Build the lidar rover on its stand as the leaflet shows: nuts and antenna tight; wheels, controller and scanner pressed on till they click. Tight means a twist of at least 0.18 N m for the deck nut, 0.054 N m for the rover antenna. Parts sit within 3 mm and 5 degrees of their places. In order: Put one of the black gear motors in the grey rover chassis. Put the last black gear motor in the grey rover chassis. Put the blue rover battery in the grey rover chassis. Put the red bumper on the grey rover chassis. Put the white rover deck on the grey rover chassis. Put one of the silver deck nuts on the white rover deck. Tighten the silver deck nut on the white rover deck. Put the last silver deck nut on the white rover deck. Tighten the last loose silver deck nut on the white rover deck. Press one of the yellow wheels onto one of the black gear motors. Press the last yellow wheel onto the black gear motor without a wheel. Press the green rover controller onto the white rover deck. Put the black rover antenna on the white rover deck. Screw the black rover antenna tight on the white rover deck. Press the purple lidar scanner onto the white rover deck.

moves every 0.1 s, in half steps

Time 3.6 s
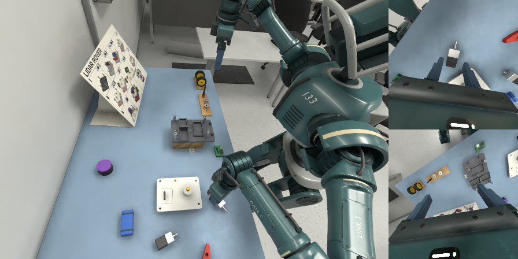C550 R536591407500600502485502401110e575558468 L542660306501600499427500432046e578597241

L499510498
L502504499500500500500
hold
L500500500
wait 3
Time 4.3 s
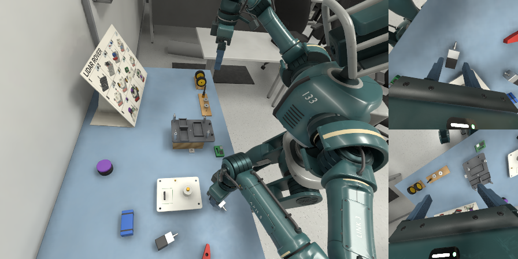C550 R536591408500600502485502401110e575558468 L542661306500600499427499432046e578597240

L503518503500502500500
L506536504500504500500
L503536503
L501524502
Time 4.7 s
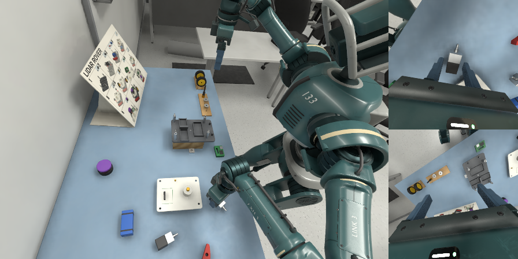C550 R536591408500600502485502401110e575558468 L543667307500600499425500433046e577598241

L502514499
hold
L500500500
L500498500500500500460
L500498500500500500460
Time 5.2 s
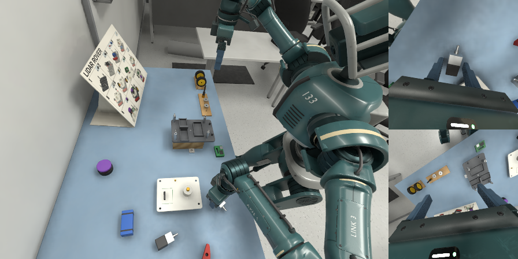C550 R536591408500600502485502401110e575558468 L543668307500600499425500433046e577599241

L500500500500500500460
L500500500500500500463
hold
hold
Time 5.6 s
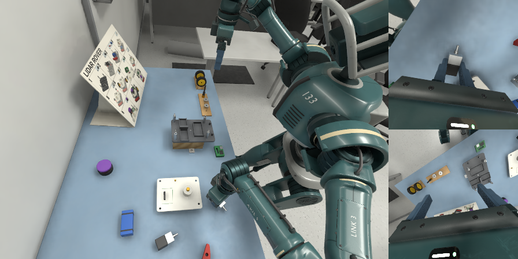C550 R536591408500600502485502401110e575558468 L543668307500600499425499433027e577599241

hold
hold
L496480506500502500500
L491460516500504500500
L480446538500510500500
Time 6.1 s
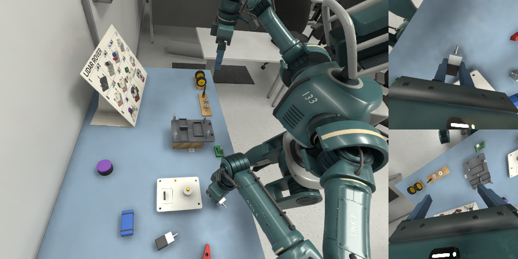C550 R536591407500600502485502401110e575558468 L542664308500600499424500434027e575598242

L469444559500516500500
L462448575500522500500
L459452582500524500500
L456458586500524500500e418482570
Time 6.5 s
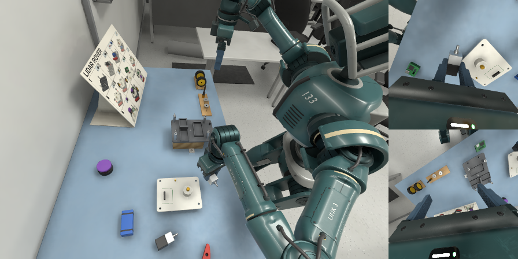C550 R536591408500600502485502401110e575558468 L534653323500600499416500446027e560596252

L454464586501524502500
L454468586501526502500
L454468586500526500500
L455470588500526500500
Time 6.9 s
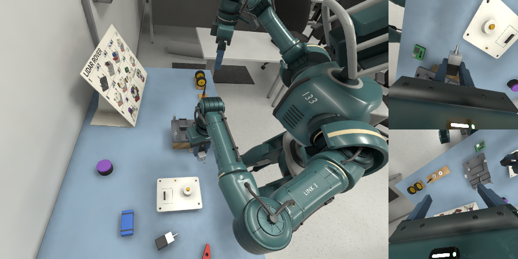C550 R536591408500600502485502401110e575558468 L523645344500600498406500465027e545593269

L455474588501526502500
L455478588501526502500
L456484586501524502500e469486587
L461494573501520502500e479490573
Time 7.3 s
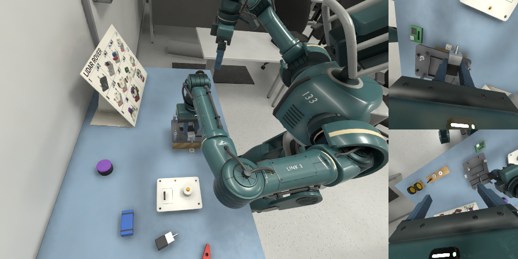C550 R536591408500600502485502401110e575558468 L515641360500600498402500481027e536591288

L470504550501514502500e488496552
L482512526503508501500
L491514510502504499500
L498510501500502500500
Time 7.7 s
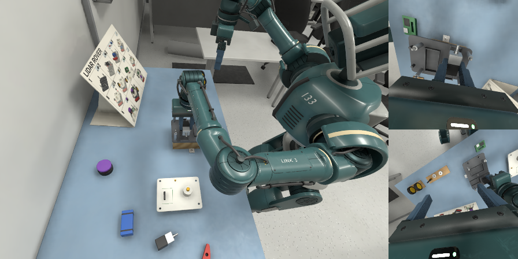C550 R536591407500600502485502401110e575558468 L511643368500600499401500488027e534591296

L500504500
hold
hold
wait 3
L499514498
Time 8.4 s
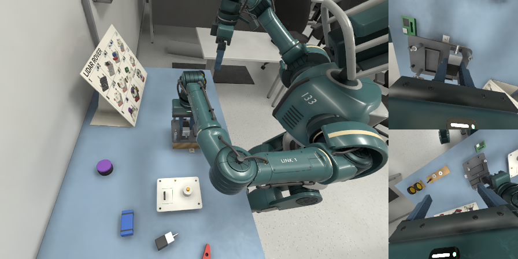C550 R536591408500600502485502401110e575558468 L511643368499600499401499489027e534591296

L499526498
L500530500
L501524502
L500520500
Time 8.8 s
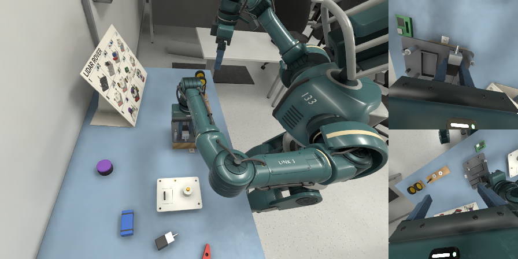C550 R536591408500600502485502401110e575558468 L510649367499600499401499488027e534594296

L500518500
hold
hold
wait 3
L500502500500500500515
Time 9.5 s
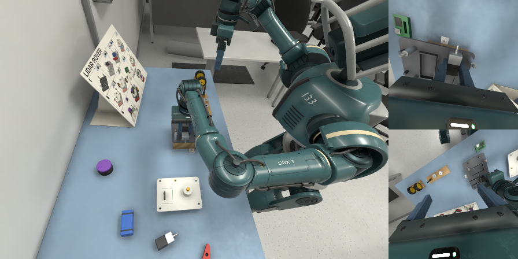C550 R536591408500600502485502401110e575558468 L510651367499600499401499489027e534595296

L500502500500500500510
hold
hold
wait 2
L500478500
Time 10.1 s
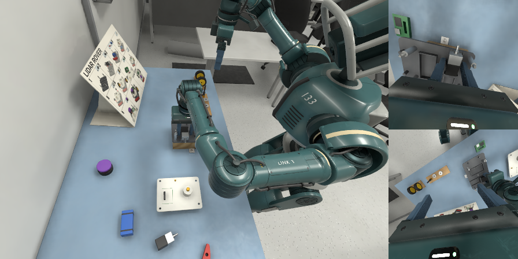C550 R536591408500600502485502401110e575558468 L510651367499600499401499489037e534595296

L499456498
L499446498
L499448492500504500500
L496460467500512500500
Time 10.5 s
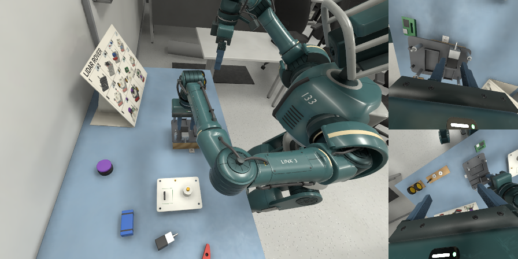C550 R536591408500600502485502401110e575558468 L510641367499600499401499490037e534591295

L490472442500522500509e513484450
L487486417500530500500e520492430
L486496402500536500500e527500421
L484506392499540498500e534508416
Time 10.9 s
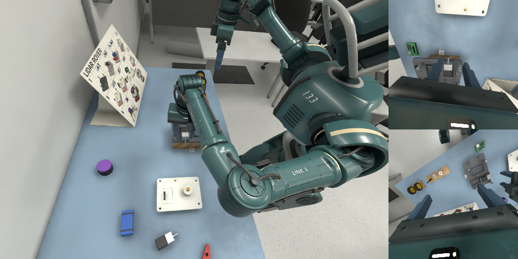C550 R536591408500600502485502401110e575558468 L508637354499600499400499507046e539589281

L484512392499540498500e538510421
L485516394500540500500
L488520395500540500500
L487522394498540501500
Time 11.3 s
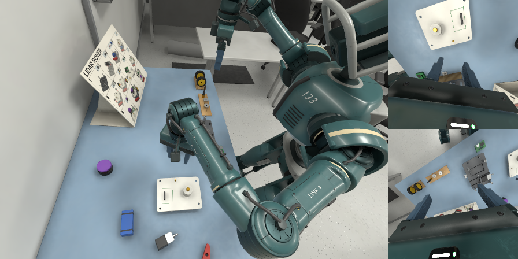C550 R536591408500600502485502401110e575558468 L506640331499600500406499535046e548592265

L487524394498540501500
L490526395500540500500
L490528397500538500500
L490532395500538500500e546504457
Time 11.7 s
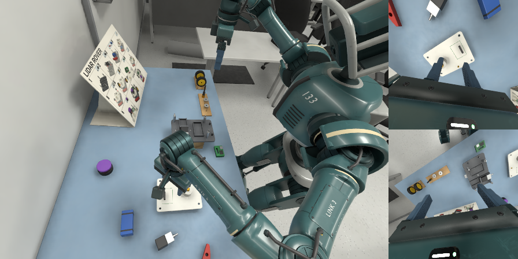C550 R536591408500600502485502401110e575558468 L503646306499600500423499563046e558595253

L488534395498538501500
L488536397498538501500
L490540401500536500500
L490538418500530500500
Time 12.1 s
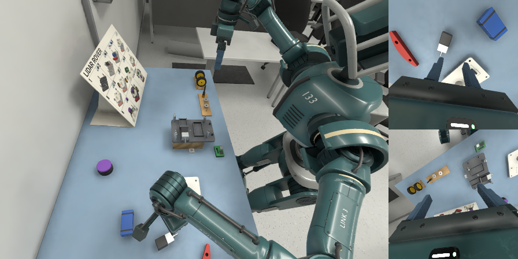C550 R536591408500600502485502401110e575558468 L501654284499600500443499582046e567597246

L492534441498522501500
L496526467498514501500
L498520484
L500512494500502500500
